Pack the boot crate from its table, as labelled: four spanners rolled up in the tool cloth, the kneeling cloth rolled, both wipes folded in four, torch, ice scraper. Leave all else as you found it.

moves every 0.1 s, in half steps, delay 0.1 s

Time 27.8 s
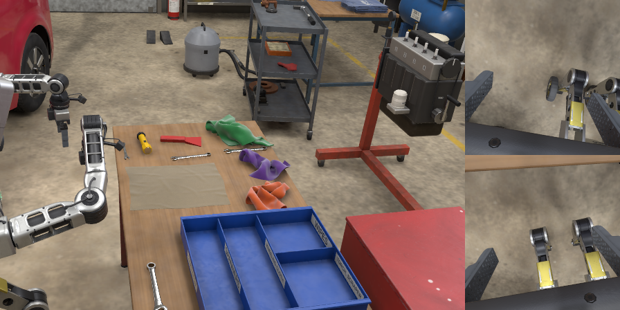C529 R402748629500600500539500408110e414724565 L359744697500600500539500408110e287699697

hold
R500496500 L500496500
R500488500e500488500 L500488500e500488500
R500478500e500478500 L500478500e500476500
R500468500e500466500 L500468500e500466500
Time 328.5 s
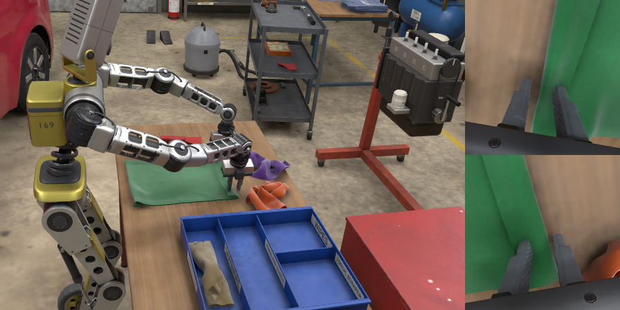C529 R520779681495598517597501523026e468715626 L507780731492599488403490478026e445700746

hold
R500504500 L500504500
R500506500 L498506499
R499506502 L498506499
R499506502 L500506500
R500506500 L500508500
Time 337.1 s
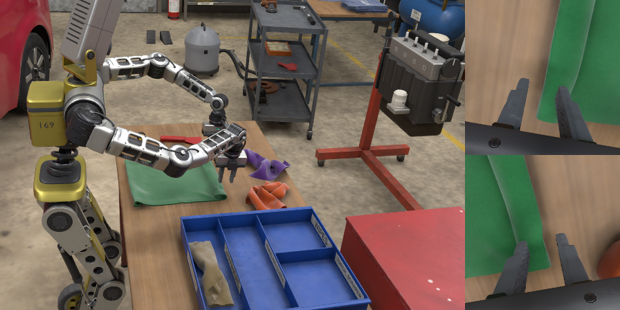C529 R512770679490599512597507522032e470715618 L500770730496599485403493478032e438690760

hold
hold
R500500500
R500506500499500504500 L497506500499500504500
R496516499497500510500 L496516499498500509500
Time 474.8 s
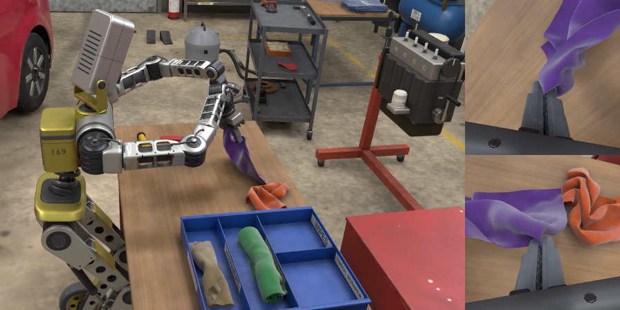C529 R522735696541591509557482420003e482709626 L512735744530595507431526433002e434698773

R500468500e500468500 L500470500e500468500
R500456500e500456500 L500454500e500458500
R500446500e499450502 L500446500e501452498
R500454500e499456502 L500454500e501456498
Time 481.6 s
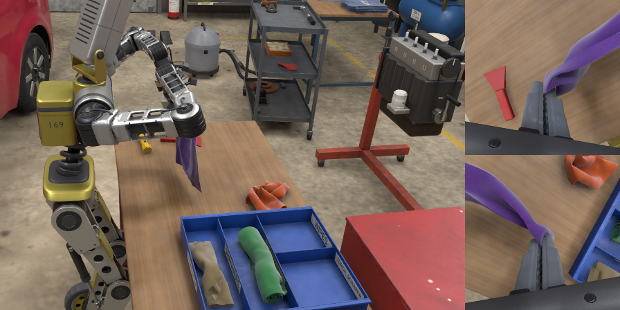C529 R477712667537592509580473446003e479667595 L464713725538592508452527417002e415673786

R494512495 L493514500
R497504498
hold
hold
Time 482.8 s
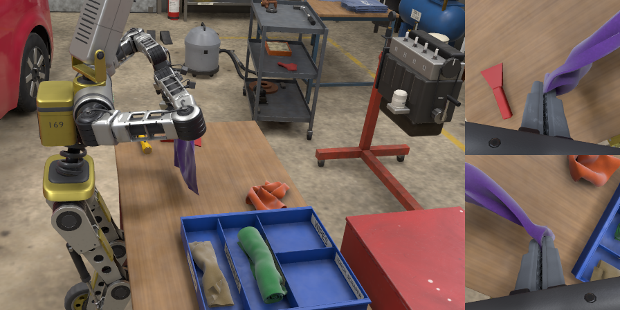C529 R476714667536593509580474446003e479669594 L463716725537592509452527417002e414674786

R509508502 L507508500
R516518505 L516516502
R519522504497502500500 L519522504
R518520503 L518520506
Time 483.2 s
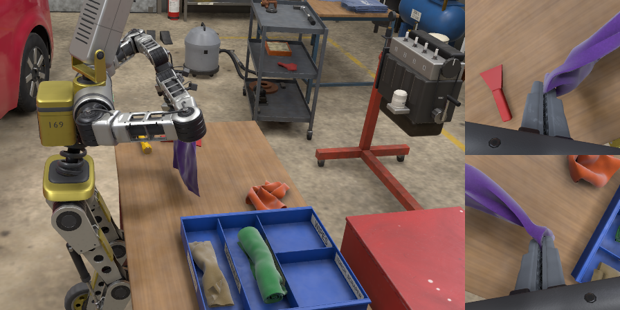C529 R478717667536593509580474446003e480670594 L465718725537593509452527417002e415675786

R518520503 L516520505
R518520503 L516520505499498502500
R519518504 L519520504e506504499
R521516505 L519518504e506504499
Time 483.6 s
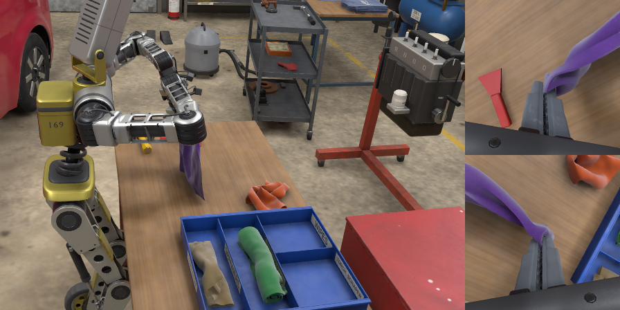C529 R482721668536593508579473445003e480673594 L469723726536593509452526416002e416677786

R521516505499500502500 L519516504500500500500e506506499
R521518505 L518518506e504504498
R519518504499500502500 L520516507499500502500e504504498
R519518504 L520516507
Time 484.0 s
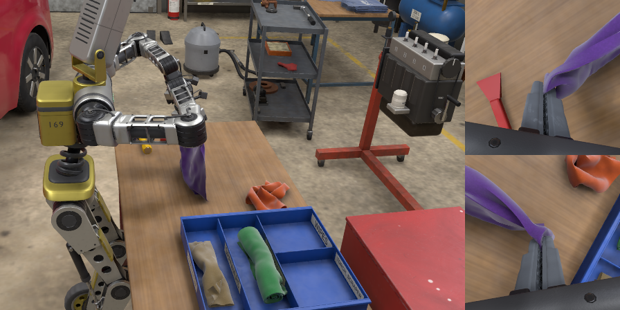C529 R486725669535593507580474445003e481675595 L473726727536593508452526416002e418678785

R519516504500500503500 L519516504499500502500
R520518503 L519516504
R520516503 L521516505500498503500
R522516504499500502500 L521516505
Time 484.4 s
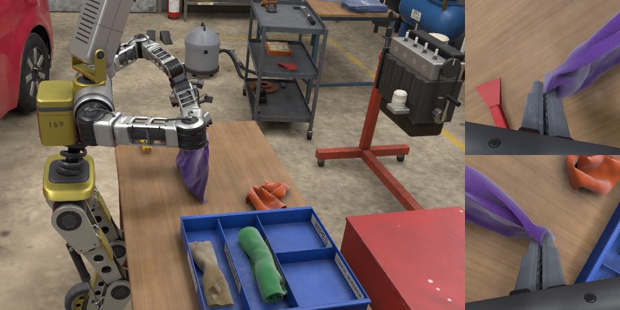C529 R490729670534594507580475445003e481677595 L477730728534594508451525416002e419680785

R522518504 L519518504499500502500
R519520504499500502500 L518520506
R518518503 L518520506499500502500
R519518504499500502500 L518518506
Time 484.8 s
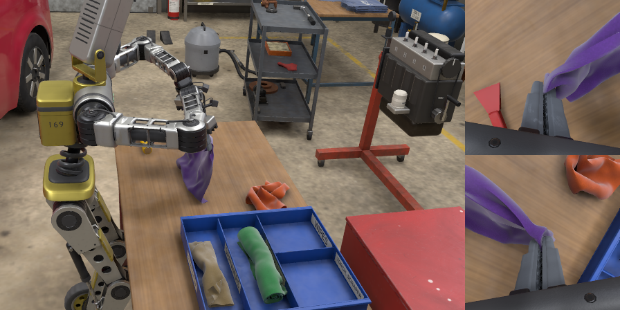C529 R495732671532594507581476446003e481680595 L481734729533594507451524416002e421681784

R519518504 L518518506499500502500
R519520504499500502500 L519518504
R518520503500500503500 L518518503500498503500
R518520503500500503500e500504503 L518518503
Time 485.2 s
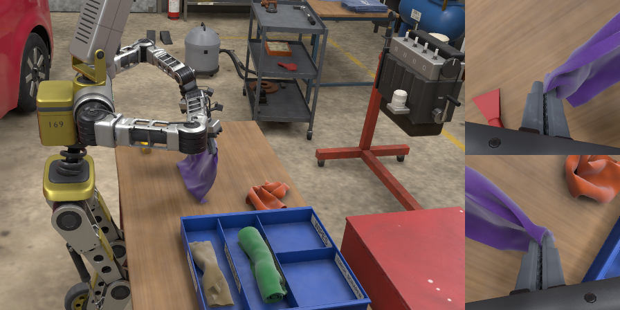C529 R499736672531595506581477446003e482682596 L485738730531595507450522416002e423683783

R520520503 L516518505499500502500
R519520504499500502500 L518520506499500502500
R516520505 L519520504
R516518505499500502500 L519520504500500503500
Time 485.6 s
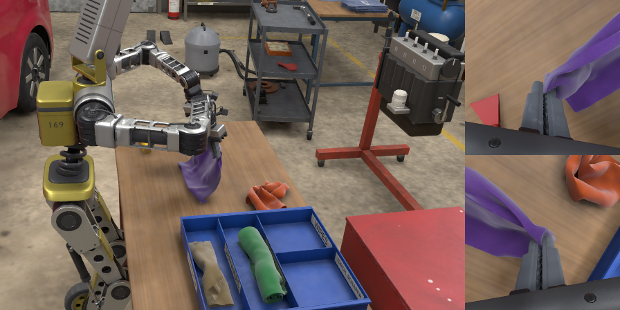C529 R503741673530595506581478446003e482684597 L489742730530595507450521416002e425685781

R516518505499500502500 L520518507
R518518503500500503500 L520520507499500502500
R518518503 L518518506
R518518503499500502500 L518518503499500502500
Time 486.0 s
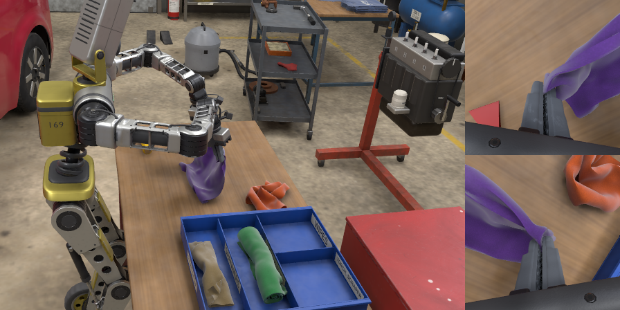C529 R506745674528596506582480446003e482686599 L493746732528596506450520416002e427687780

R516520505499500502500 L518518506
R516520505499500502500 L518520506500498503500
R518520503499500502500 L518518506
R519520501 L516518505499500502500
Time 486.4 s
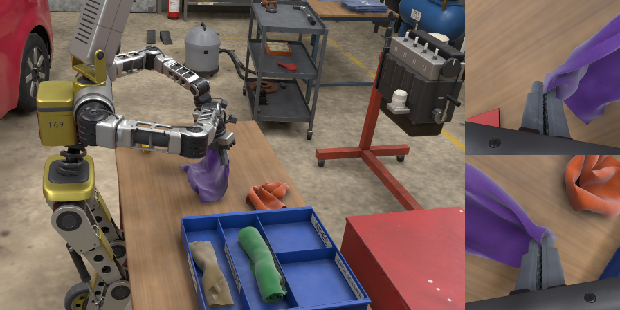C529 R510749675527596506582480446003e483688601 L497750732526596506450519416002e430689778

R519518504499500502500 L516518505499500502500e512502491
R516516505499500502500 L516518505
R510510503 L512510504
hold
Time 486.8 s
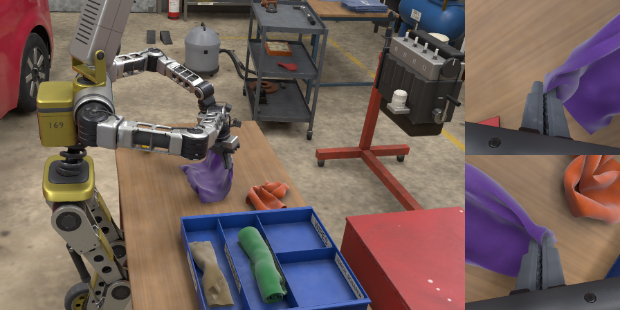C529 R514753675525597505582481446003e483691603 L501754733525597506450519416002e432690776

hold
hold
hold
hold
R510498503 L508500506499500502500
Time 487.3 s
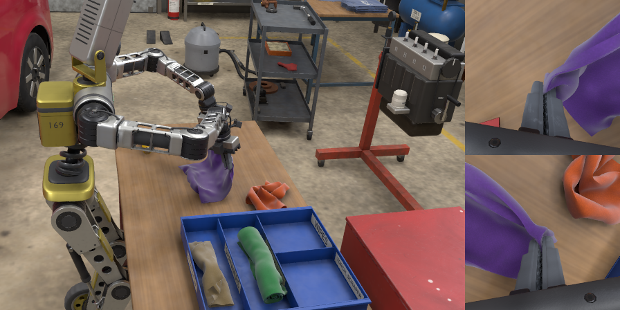C529 R514753675525597505582481446003e483691603 L501754733526596506450519416002e432690776

R520496510 L517500510
R524496515 L522498511
R522494514502500501500 L522496511
R522494514e502492521 L523494512
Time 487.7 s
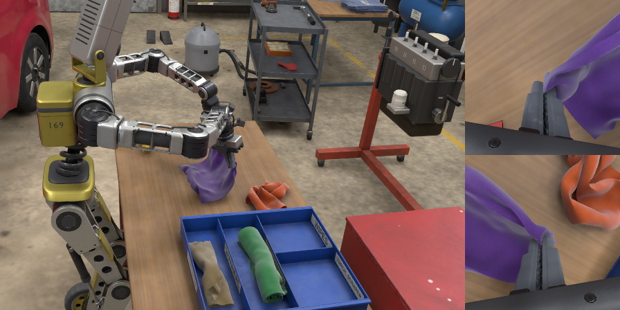C529 R517752677525597505582481446003e483691606 L504754735525597505449518416002e433690775

R522494514 L523494512
R523494512 L521496513
R522496511 L521496513
R522496511 L522496511
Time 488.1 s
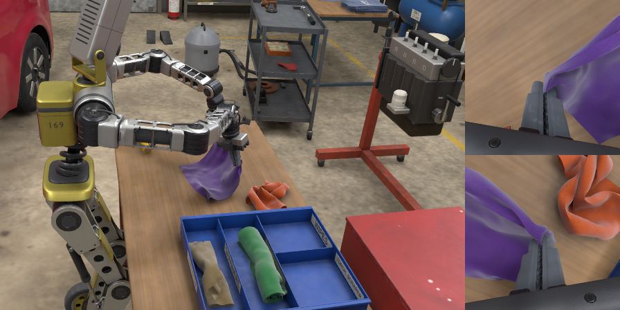C529 R522751680525597506582482446003e483690610 L509753737525597505449518416002e435690773

R521494513 L520498510
R514496508 L511498505
hold
R500500500
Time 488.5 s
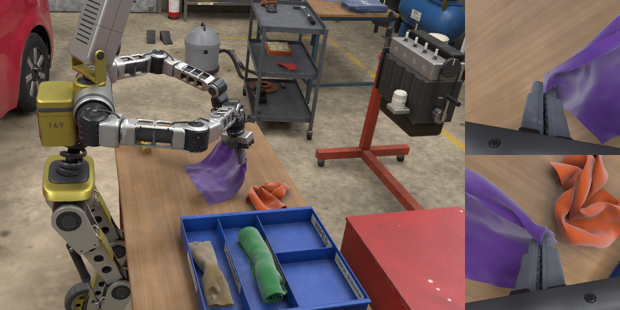C529 R526750682525597506582482446003e483690613 L513753739525597505449518416002e437690772

hold
hold
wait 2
R500508493503496500500 L492504494
R502516487506494499500 L482508487499498502500
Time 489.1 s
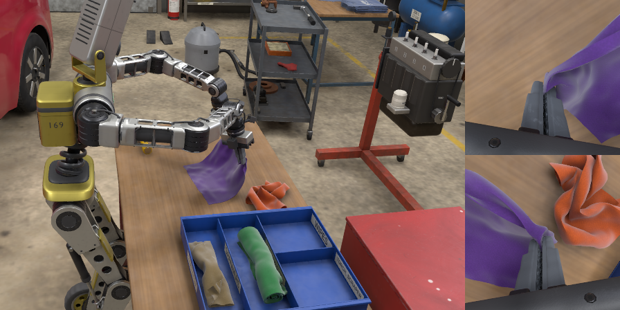C529 R526750682525597506582482446003e483690613 L513752739525597506449518416002e437690772

R502518484507492500500 L475510484499496504500
R498516486506494502500 L473510485
R489514487503494502500 L476508485498498503500
R484510488503496502500 L477506483498496503500
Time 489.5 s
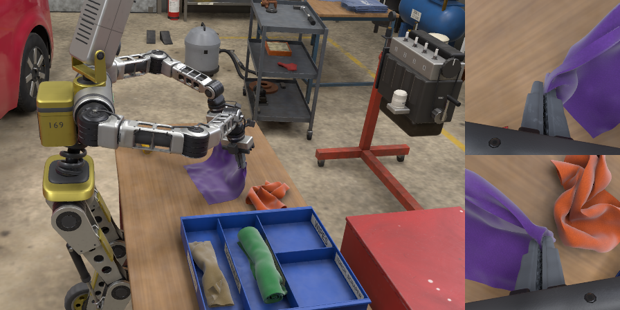C529 R526753679524596511585485449003e483692608 L508754736523597506450517415002e436691773

R479508487 L477506483e499492502
R478508486503498500500 L476508485500498503500e494496505
R477508488503496500500 L475508487498498503500e494502505
R477508488503496502500 L473510485498496503500
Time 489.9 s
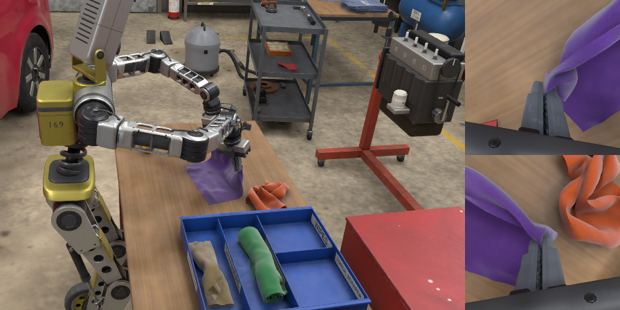C529 R522755677524596514586486451003e482693603 L503755733522597505452516414002e435691773

R478508489503496502500 L475508487498496503500
R478510489504498501500 L473510485499496504500
R480514490504498501500 L474510488499498504500
R480516490502496501500 L474510488498498503500
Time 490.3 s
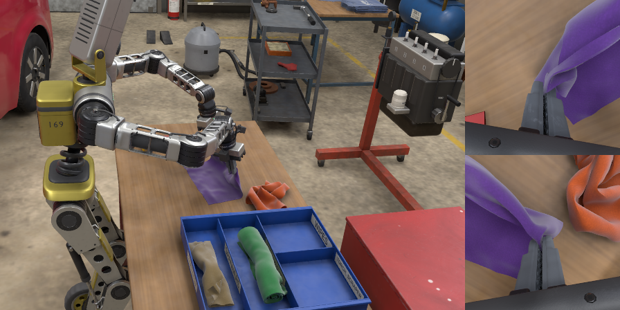C529 R517757675523596518587488453003e482694598 L498757730519598505454513412002e434692774

R482516491502496501500 L477514488498496503500
R482516491503498502500 L478516489
R481516489503498502500 L478518489499498504500
R480516490504496501500 L477518491
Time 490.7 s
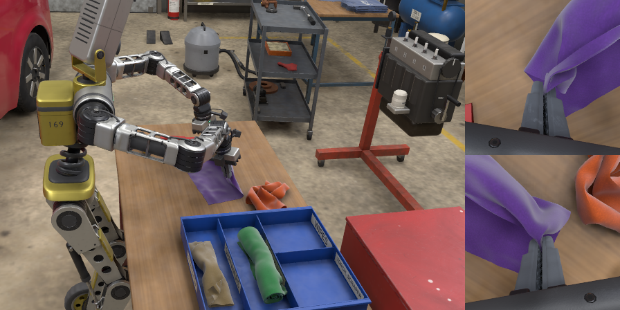C529 R513760673521596520588490454003e481696594 L492760727517598504455511412002e433693775

R482516491 L475518489498498503500
R483516490503498502500 L477518488498496503500
R484518491503498502500 L478518489498496503500
R488520493504496501500 L480520490499496504500
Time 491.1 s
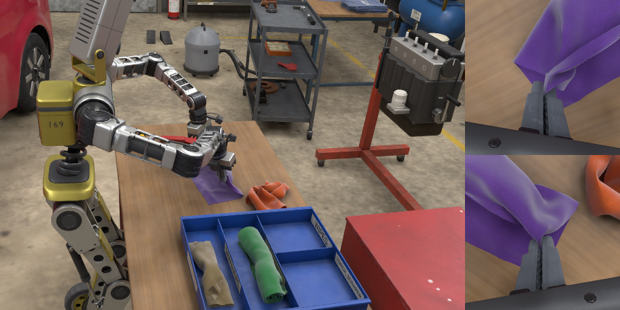C529 R509764671520595523589492456003e479698590 L487764725514599503456509411002e432695776

R488522493504496501500 L483522493
R486522492503496502500 L486524492498498503500
R485522494503496502500e495504489 L486524492498496503500e501506498
R485520497504498501500 L485524494499496504500
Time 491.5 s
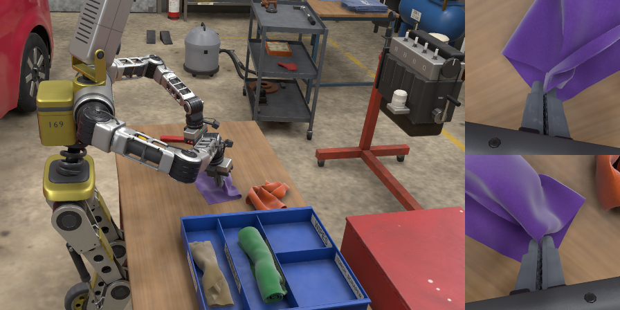C529 R506768669518595526590494458003e478701587 L484769723512599503458507410002e432698775

R486520495506496502500 L485524494499496504500
R488522493508496503500 L485526494499496504500
R488522493508494503500 L485526494498494506500
R490520493508494503500 L485524494497494508500
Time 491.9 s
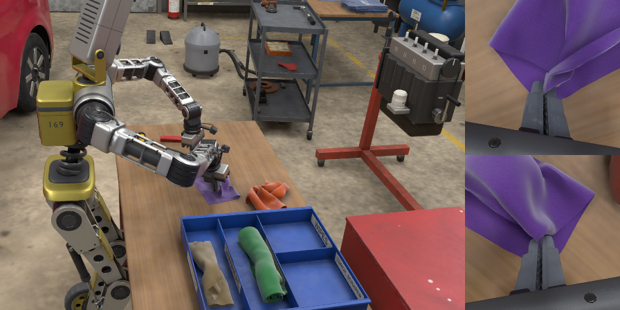C529 R503773668516594531592497460003e476703584 L480774722509600503460506408002e432699775

R494512495506496502500 L490516497
R498504499 L497506500
hold
hold
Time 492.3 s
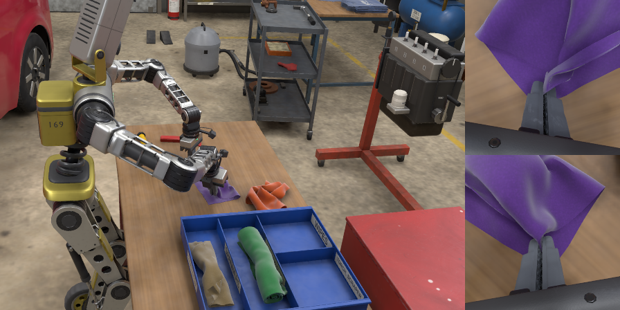C529 R502776667515593535593500463003e475705581 L478778721505600501462503407002e432701774

hold
R508488503 L508488503507504498500
R514478505 L514476505514510495500
R518472506 L518472506518512496500
R518472509 L520474507518512496500
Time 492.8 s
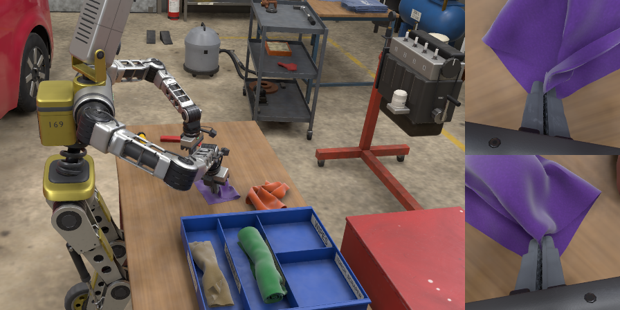C529 R503773668515593535593500463003e475704582 L480775722507600506459508409002e433700773

R518472509499500502500 L520474507518512496500
R517474507 L520474507516512495500
R516474509 L520474507516512495500
R519476511 L521474508516512495500
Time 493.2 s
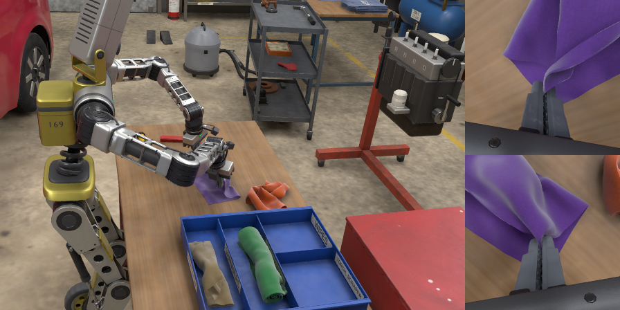C529 R507768669514593534593500463003e477701584 L484770723512598518452521415002e437697770

R523478512 L525476511516512492500
R526482512499500502500 L527480515515512489500
R526486512 L527482515515514489500e509484492
R528486513497500500500 L529482511515514489500e510478493
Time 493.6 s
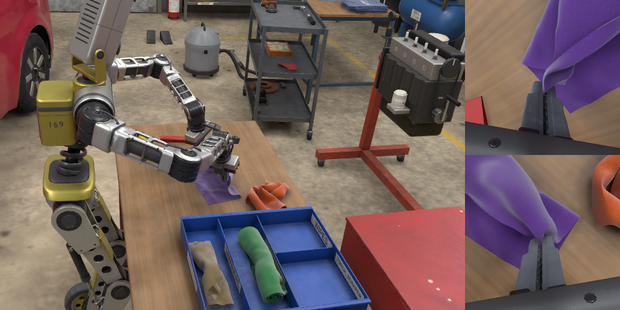C529 R512763672513593534593500462003e478699587 L489765726519594527446533422002e439693768

R528484513497500500500e509490524 L529482511515512489500e509484492
R526484512e508486523 L528482513515512489500e509488494
R526482512497500500500 L531482512515512486500e505492494
R525492511 L531492512515510486500e508498493
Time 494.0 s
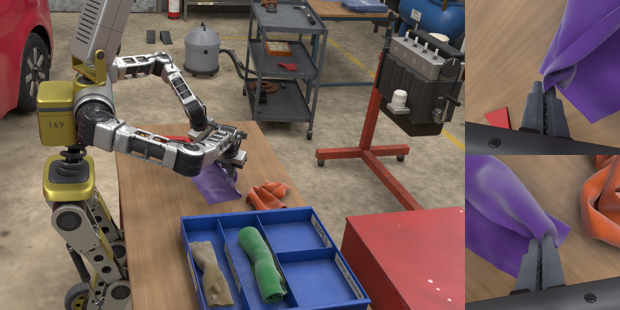C529 R518759674513594533593500462003e480697592 L495760728530589535443546432002e441690767

R528494513497500500500 L531496515515510486500
R528502513 L531498515515510486500
R529498514497500500500 L532496514515508486500
R526502512 L529502511515508486500
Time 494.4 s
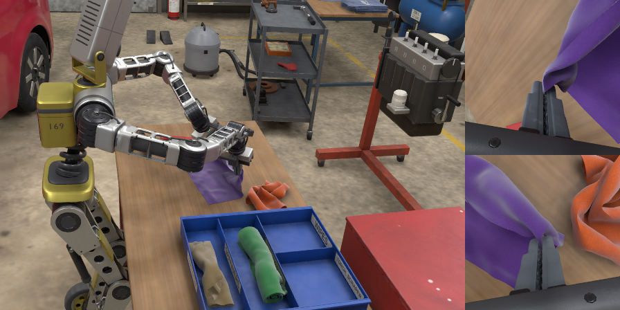C529 R523758677512594531593500462003e481697598 L502759731542581542443559442002e443690765

R520502507 L514504505511506488500
R506504502 L492506497509504492500
R489506495 L479504492508504493500
R478508489 L475504489508504493500
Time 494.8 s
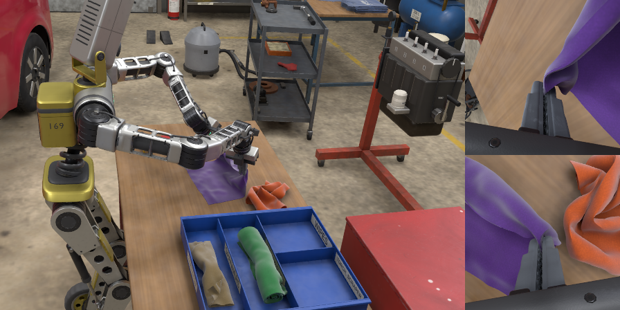C529 R527759678512595530593500462003e482698602 L505760732550573546446568450002e444691764

R471510486503500500500e496498472 L474504488505502494500
R471510486 L474506488505502494500
R472510487504500498500 L474508488506502495500
R474514488504500498500 L474512488505502496500
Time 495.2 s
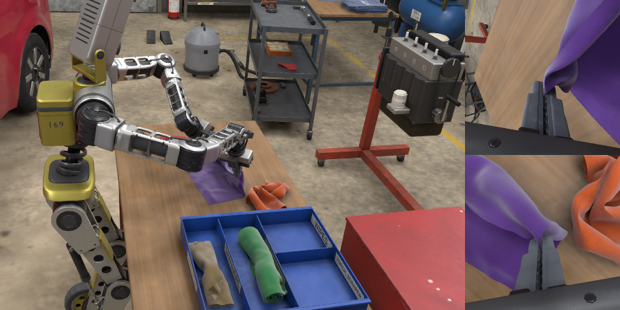C529 R522760676512594531593500462003e481697596 L499760730555569548449573454002e444692763

R475516489506500499500 L477512488502504497500
R475518489506500499500 L475516489502504497500
R477518491506500499500 L477518491502504497500
R478518489506500499500 L478518489501504498500
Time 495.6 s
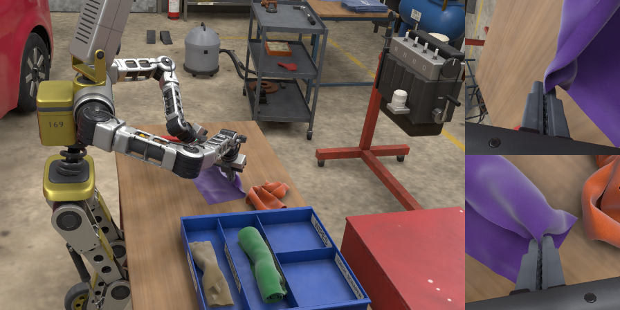C529 R516764674514593534593500462003e479700590 L494763728558566548450575457002e444694763

R475520489506498499500 L478516489503504500500
R475522489504500498500 L477518491503504500500
R479524492504500498500 L477520491501504498500
R480526493506500499500 L480522493
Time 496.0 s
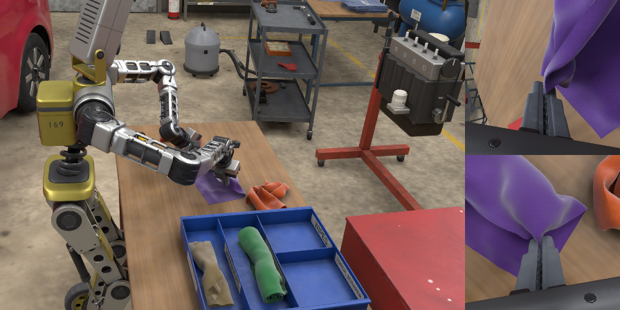C529 R511768672515591538593500462003e477702586 L489767725560565548449576460002e444698762

R482524494507500498500 L483524493
R483526493507500498500 L484526491e505516486
R483524493507500498500 L484524491e505516486
R484524491 L483522493e503516490
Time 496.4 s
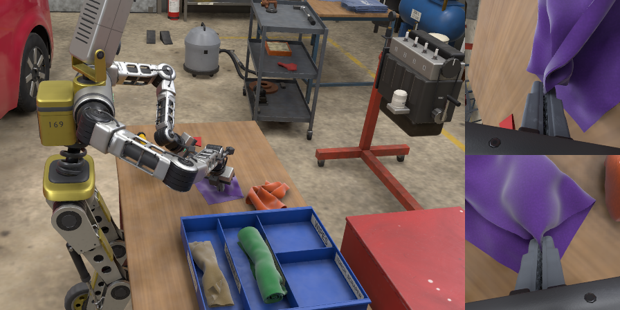C529 R507773670517589541593500462003e475705582 L485772724560564547449577460002e444701760

R489514495503500500500 L488514496
L496506499
R500500500
hold
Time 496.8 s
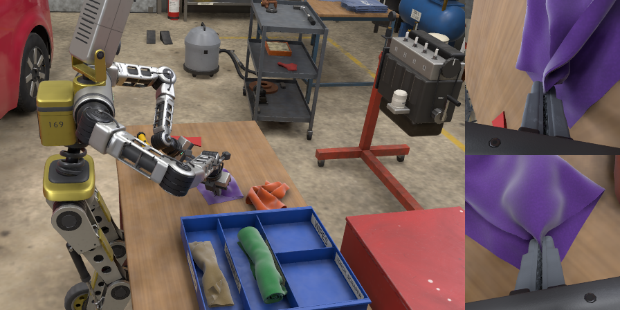C529 R505777669517588544593501462003e473707580 L483775723560564547449577460002e445703759

hold
hold
R498504499 L494498498
R495508496 L487498498
R494510495501500498500 L484500498501500498500
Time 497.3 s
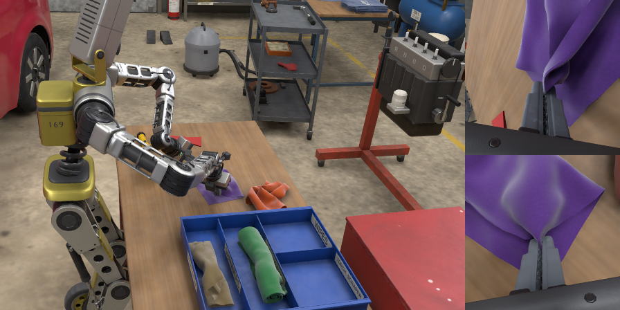C529 R505777669517588544593501462003e473707580 L482775723560564547449576460002e445704759

R492508497 L484500498
R492510497 L485500497
R494510498500500500512 L487500498500500500514
L491500498500500500510
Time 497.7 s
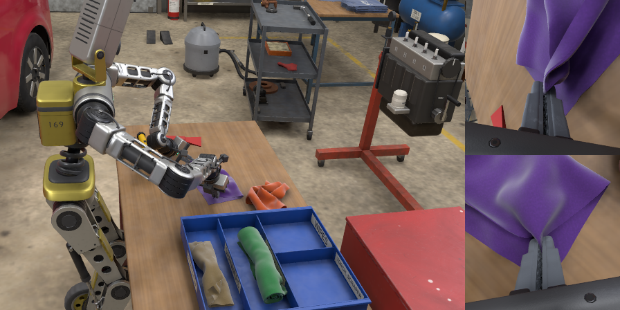C529 R503779668518588544593500462003e472708579 L479775722561564547450577461004e444705759

hold
hold
R500500500500500500515 L500502500500500500512
hold
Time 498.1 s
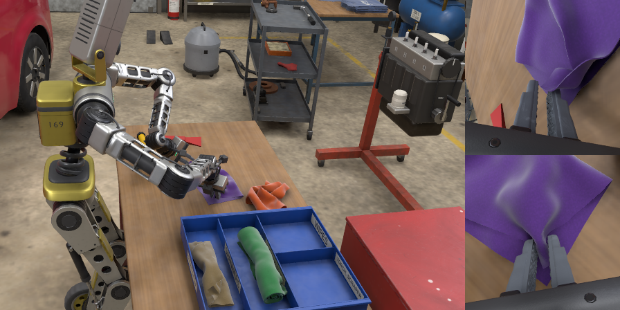C529 R503780668518588544593500462028e472709579 L478775722561564547450577461012e444705759

hold
hold
R500500500500500500514
hold
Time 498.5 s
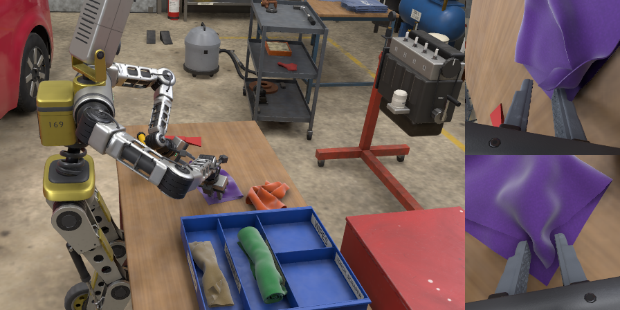C529 R503780668518588544593500462043e472709579 L478775722561564547450577461024e444705759

R500498500500500500507 L500498500
R498496496 L494496505498500503500
R498494493500500500507 L486494512496500505504
R498492493 L483494517495500506500
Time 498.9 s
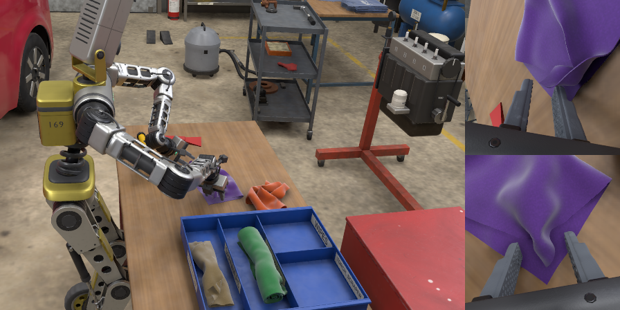C529 R503779668518588544593500462058e472709578 L477775723560565546449576460025e444705760

R498492493500500500506 L481494519495500506500
R496494492 L481494519495500506500
R497492490e500488493 L481492516495500506500
R494480488497500500500 L483484517493498510500
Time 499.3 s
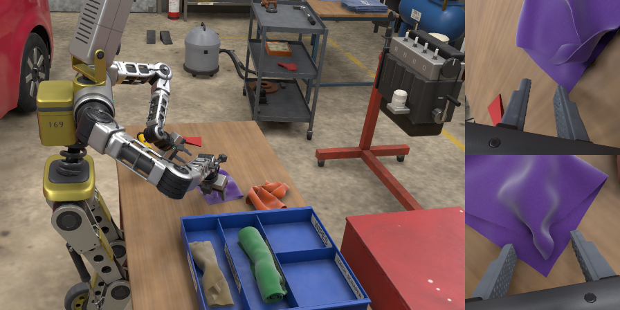C529 R502778666518588544593500462064e471708577 L473774726557570544445572457028e440702765

R491470488493500502500 L484478518489494512500e480468527
R492464487493500502500 L485476517488494513500
R495462486493500502500 L485474517489494512504
R496462485493500502500 L484474515489494512500
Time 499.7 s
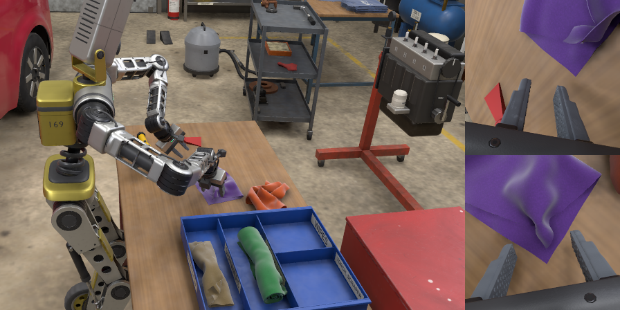C529 R501771663517590541592500462064e472703575 L470769730549577540441564450028e436696772

R495464486493500502500 L482474514488494513500
R493466485493500502500 L485474514489494515500
R493466485493500502500 L486476512491494513500
R496478492 L491486508492496507500
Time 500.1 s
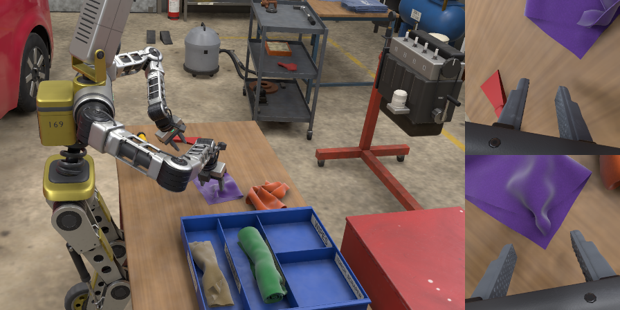C529 R500763660516592536592499462064e472699573 L466763733539585536437553443032e429690778

R500492497
L499500502499500502503
L500500500
L500500500500500500496
